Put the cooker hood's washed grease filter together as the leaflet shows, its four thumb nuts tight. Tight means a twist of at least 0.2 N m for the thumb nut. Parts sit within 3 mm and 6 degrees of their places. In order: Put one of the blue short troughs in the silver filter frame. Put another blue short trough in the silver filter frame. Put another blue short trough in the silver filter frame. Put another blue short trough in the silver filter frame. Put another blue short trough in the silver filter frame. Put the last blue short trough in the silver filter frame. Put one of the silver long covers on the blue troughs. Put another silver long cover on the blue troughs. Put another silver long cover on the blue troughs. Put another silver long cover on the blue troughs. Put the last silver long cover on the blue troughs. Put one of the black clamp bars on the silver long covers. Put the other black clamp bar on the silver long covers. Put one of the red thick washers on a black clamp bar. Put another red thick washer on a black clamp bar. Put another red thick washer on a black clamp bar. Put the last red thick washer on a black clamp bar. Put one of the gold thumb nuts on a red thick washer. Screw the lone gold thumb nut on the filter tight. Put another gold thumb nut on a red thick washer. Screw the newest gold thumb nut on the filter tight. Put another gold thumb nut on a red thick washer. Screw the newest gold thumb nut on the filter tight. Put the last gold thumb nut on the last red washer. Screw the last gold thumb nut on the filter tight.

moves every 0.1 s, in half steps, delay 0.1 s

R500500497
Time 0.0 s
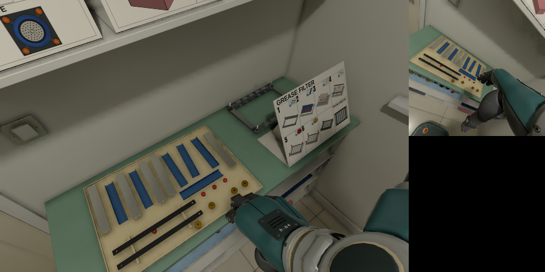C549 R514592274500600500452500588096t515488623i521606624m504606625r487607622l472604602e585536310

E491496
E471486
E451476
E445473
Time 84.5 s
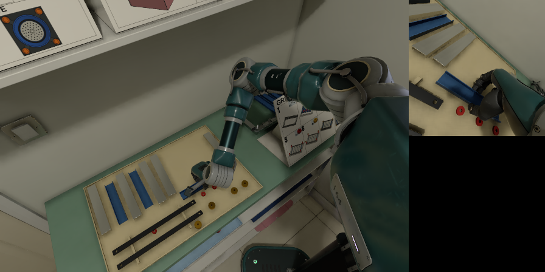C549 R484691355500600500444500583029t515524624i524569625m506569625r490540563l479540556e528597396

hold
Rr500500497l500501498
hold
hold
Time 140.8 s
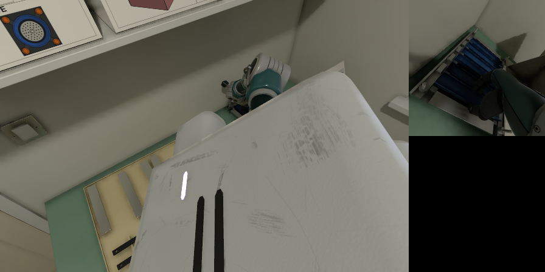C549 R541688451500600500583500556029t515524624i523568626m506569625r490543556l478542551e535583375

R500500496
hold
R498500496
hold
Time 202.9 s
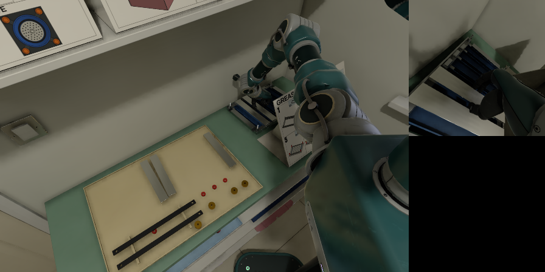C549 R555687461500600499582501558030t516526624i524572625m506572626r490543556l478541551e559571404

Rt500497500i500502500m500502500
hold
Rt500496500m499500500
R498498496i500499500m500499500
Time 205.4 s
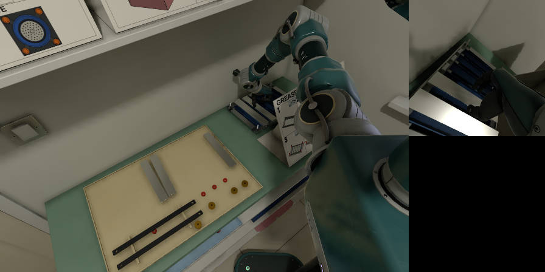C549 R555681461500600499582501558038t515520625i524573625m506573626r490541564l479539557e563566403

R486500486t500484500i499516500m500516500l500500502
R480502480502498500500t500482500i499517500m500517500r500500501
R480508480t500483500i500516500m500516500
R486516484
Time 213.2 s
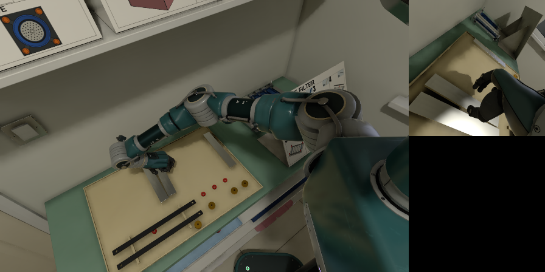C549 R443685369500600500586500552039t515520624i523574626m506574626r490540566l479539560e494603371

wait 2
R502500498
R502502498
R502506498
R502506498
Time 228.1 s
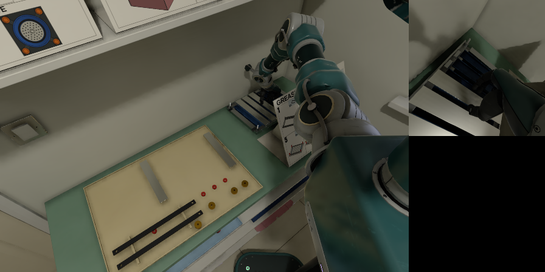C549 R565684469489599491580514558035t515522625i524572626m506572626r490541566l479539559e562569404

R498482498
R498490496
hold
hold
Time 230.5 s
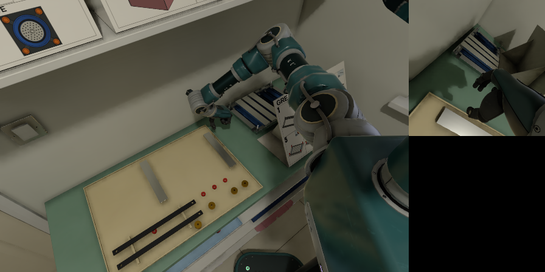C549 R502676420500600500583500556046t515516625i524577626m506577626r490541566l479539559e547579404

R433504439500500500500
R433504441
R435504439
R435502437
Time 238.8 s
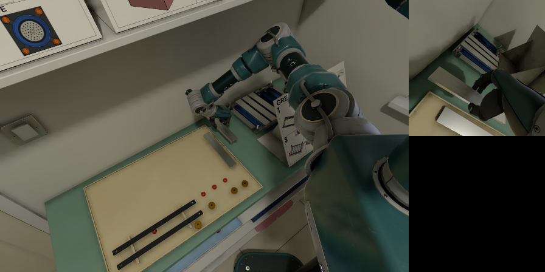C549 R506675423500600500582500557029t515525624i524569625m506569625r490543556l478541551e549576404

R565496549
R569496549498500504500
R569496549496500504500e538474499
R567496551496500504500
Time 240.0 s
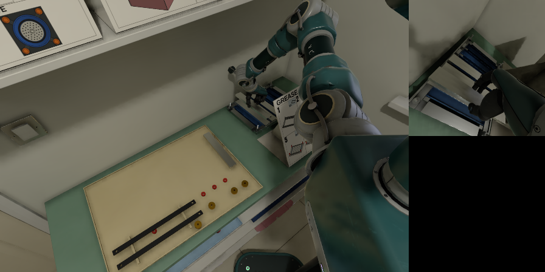C549 R548675455492599494582510557029t515525624i524569625m506569625r490543556l478541551e567561402

R565498547498500504500
R565502545498500504500
R565510541498500502500
R561518539
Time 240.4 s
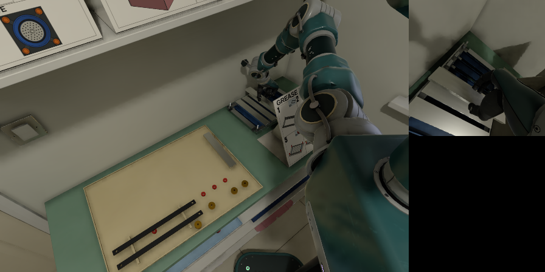C549 R562676465489599492581514557029t515525624i524569625m506569625r490543556l478541551e568562402

R557528535
R549532531
R526528518
R506520504
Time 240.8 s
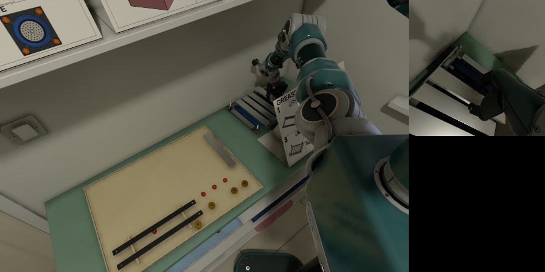C549 R574682474488599491581515556029t515525624i524569625m506569625r490543556l478541551e562571404

R500510494
hold
hold
hold
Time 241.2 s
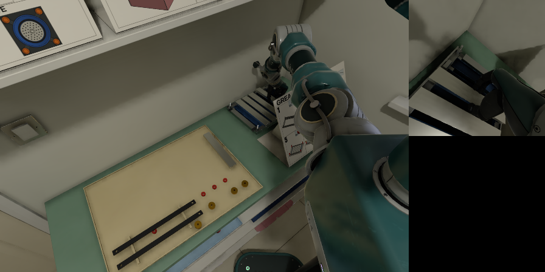C549 R575685475488599491581514557029t515525624i524569625m506569625r490543556l478541551e557576404

hold
R496496490
R492498490500500498500
hold
hold
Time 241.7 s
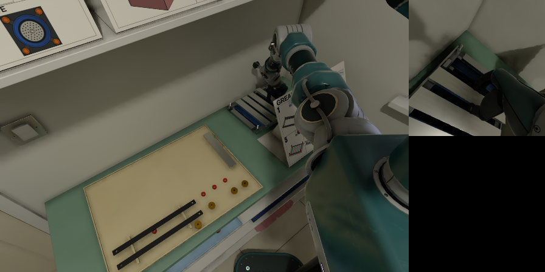C549 R575686475489599491581514557029t515525624i524569625m506569625r490543556l478541551e557576404

R498494492
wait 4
R498494492
R496494492500498500500
R494496492
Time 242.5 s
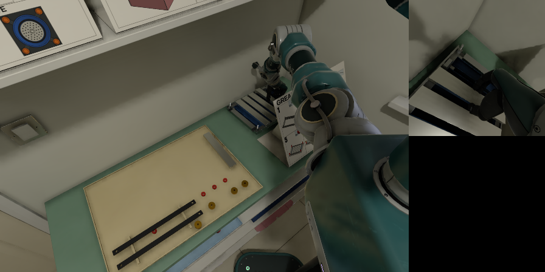C549 R574686475489599491581514557029t515525624i524569625m506569625r490543556l478541551e557576404

R496498492
hold
R498498492
R498498492
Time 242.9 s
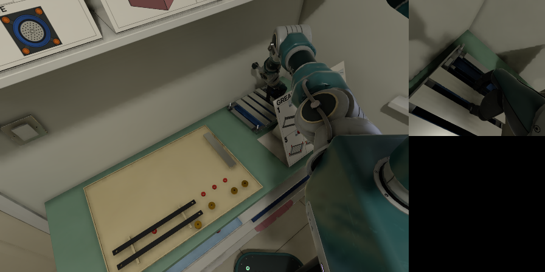C549 R574686475489599491581514557029t515525624i524569625m506569625r490543556l478541551e557576404

R498498492
hold
hold
hold
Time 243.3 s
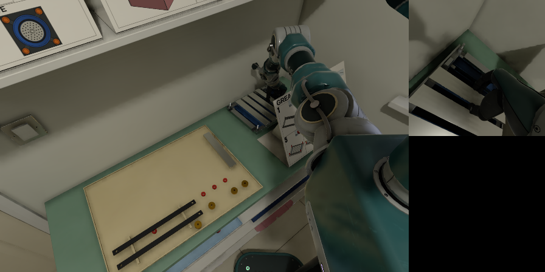C549 R574687475489599491581514557029t515525624i524569625m506569625r490543556l478541551e556576404

hold
Rt501512498i499494499m500494498
Rt500504499i500498499m500498499
Rt500499500i500501500m500501500
Rt500499500i500501500m500501500
Rt500499500i500501500m500502500
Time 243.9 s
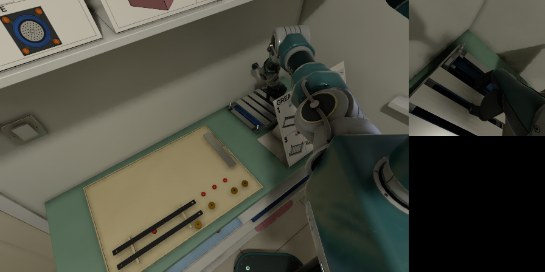C549 R574687475489599491581514557032t515524624i524570625m506571625r490543556l478541551e556576404

Ri500501500m500501500
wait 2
R498494494
hold
Rt500499500r500500503l500500502
Rr500499504l500499503
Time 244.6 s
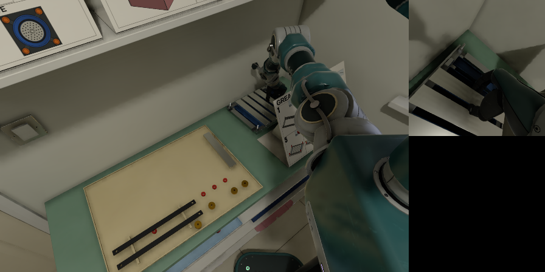C549 R574687475489599491581514557033t515523624i524571625m506572625r490543556l478541551e556576404

Rt500499500r500498507l501498506
Rt500499500i500501500
Rr500501503l500500503
R498494492r500500502l500500502
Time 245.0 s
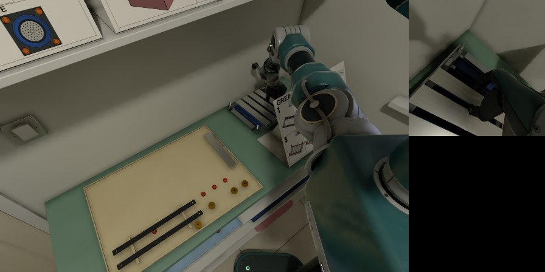C549 R574687475489599491581514557034t515522624i524572625m506572625r490541563l479539557e556576404

R498488492
R498482492
R498476492r500499501l500500501
R498474492
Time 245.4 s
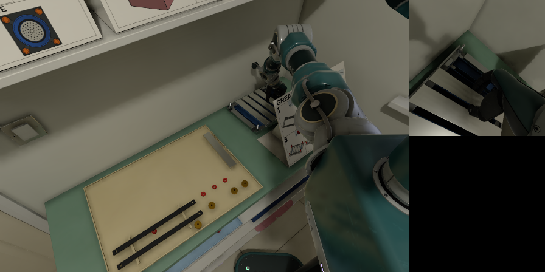C549 R574685475489599491581514557035t515522624i524572625m506572625r490541565l479539558e558575404

R498474492r500500501
R498480492
R498488492
hold
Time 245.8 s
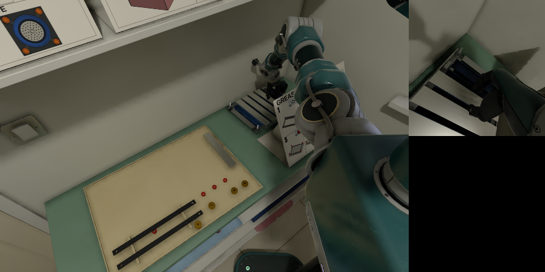C549 R574681475489599491581514557035t515522624i524572625m506572625r490540566l478539559e562571404

hold
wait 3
R498494490
R496494490
hold
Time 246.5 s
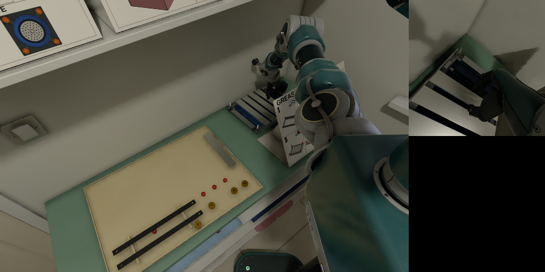C549 R574681474489599491581514557035t515522624i524572625m506572625r490540566l478539559e562570404

hold
R498494492t500499500m500501500
R490486484t500498500i500502500m500502500
R478480472m500502500
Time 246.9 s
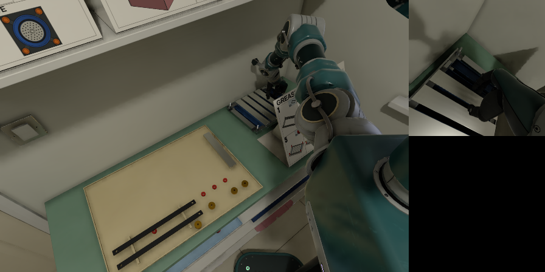C549 R573681474489599491581514557035t515522624i524572625m506572625r490540566l478539559e563570404

R457480457500500498500
R439486445502502496500
R427492439504502494500
R423496437506500494500
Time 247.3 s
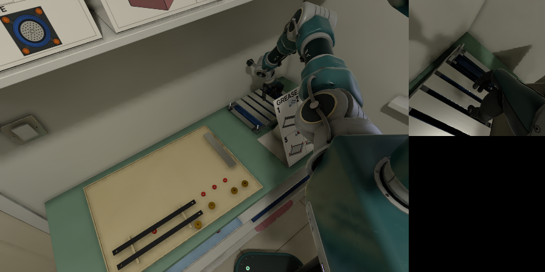C549 R565677467491599492581512557039t515520624i524574625m506574625r490540566l478539559e567563403

R425498437506500494500
R429496437504500496500
R427496435504500496500
R427496435504500494500
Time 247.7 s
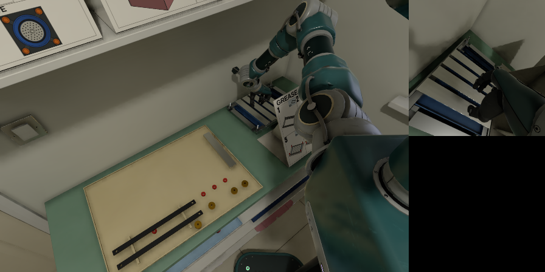C549 R549676454495600496582506557039t515520624i524574625m506574625r490540566l478539559e567561403

R427498437504502494500
R429498437504502496500
R435500433
R441502429500502498500
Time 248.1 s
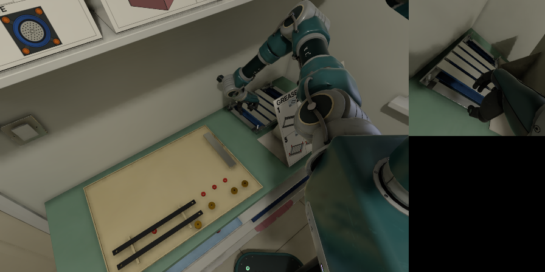C549 R534676441499600500582501557039t515520624i524574625m506574625r490540566l478539559e563565403

R447504425
R449506421500502500500
R449508419
R449508419500502500500
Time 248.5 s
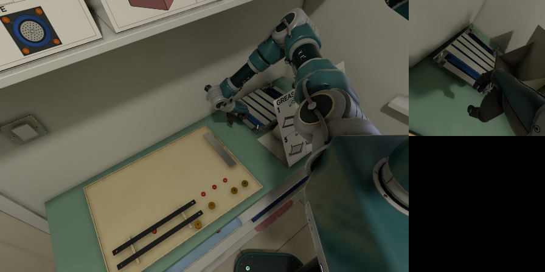C549 R522676426500600500583500556039t515520624i524574625m506574625r490540566l478539559e558569404

R451508421
R455510423500502500500
R453520429
R453530437498502500500e446542491
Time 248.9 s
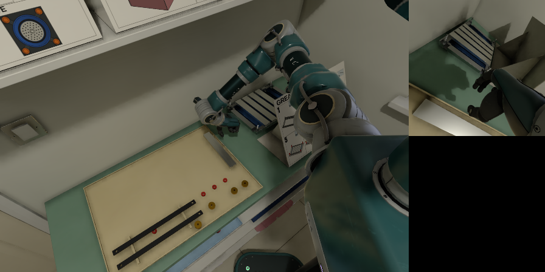C549 R511679409500600500584500555039t515520624i524574625m506574625r490540566l478539559e550577404

R463530453
R477520470
R494510484
hold
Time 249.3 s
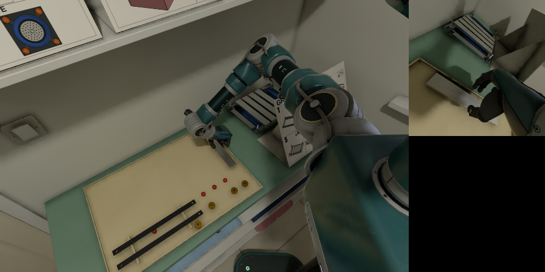C549 R503684399501600499584500554039t515520624i524574625m506574625r490540566l478539559e541584402

hold
R502500498
hold
hold
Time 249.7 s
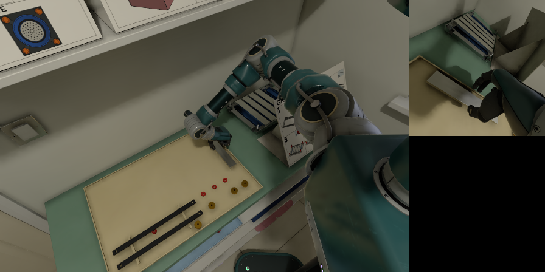C549 R503685399500600499584500554039t515520624i524574625m506574625r490540566l478539559e541584402

R502500500
R504500502
R504500502
hold
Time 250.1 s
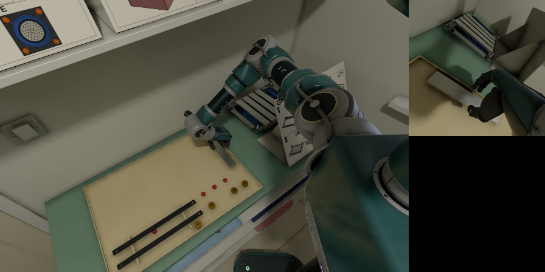C549 R503685399500600499584500554039t515520624i524574625m506574625r490540566l478539559e541585402

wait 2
R500502496
R500508496502500502500
R498510496
R498510496
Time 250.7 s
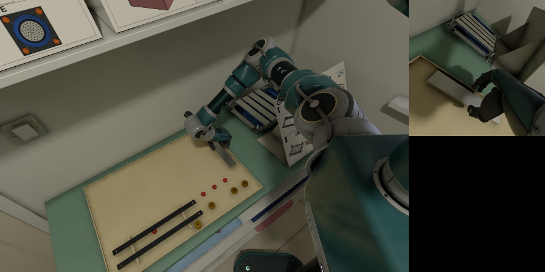C549 R502686399500600500584500554039t515520624i524574625m506574625r490540566l478539559e540585402

R500510498
R502510498
R502510498
R500508496
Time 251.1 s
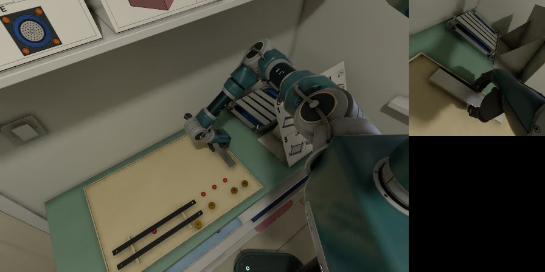C549 R502689399500600500584500554039t515520624i524574625m506574625r490540566l478539559e539586401

R498506496
R496504494
hold
R500502496
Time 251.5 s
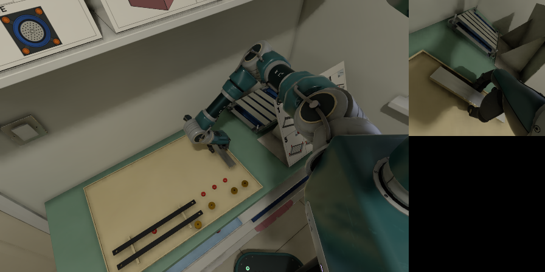C549 R501690398500600500584500554039t515520624i524574625m506574625r490540566l478539559e538588401

hold
hold
hold
Rt500505500i500495500m500495500
hold
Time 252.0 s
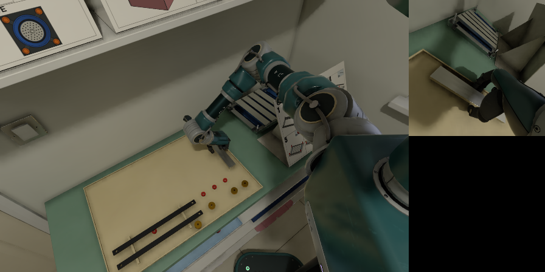C549 R501691398500600500584500554039t515520624i524574625m506574625r490540566l478539559e538588401

Ri500495500m500495500
Rt500499500i500495500m500500501
Rt501505499i499498499m500498499
Rt501512498i499496499m500495498r500500497l500500498
Rt502519496i499494498m500492497l501500497
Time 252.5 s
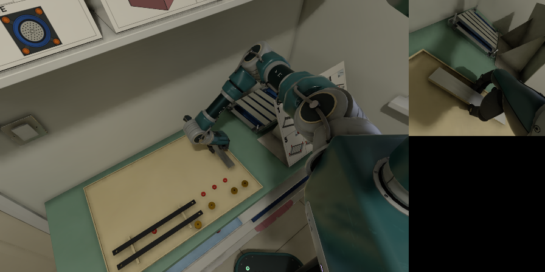C549 R501691398500600500584500554031t515523624i524569625m506570625r490540566l478539559e538588401

Rt501516496i499493498r500500497
Rt501516496i499491498m499491498r500500497l501501498
Rl500500498
Rr500500497l500500498
R502492498t501516496l500500498
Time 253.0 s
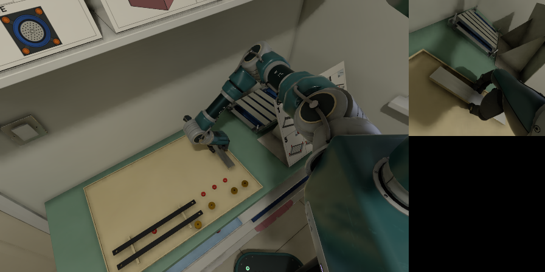C549 R501691398500600500584500554029t515525624i523569625m506569625r490540561l479540555e538588401

R500478498m500492497r500501497l500501498
R498460506
R500442518r500501498l500501498
R509440536
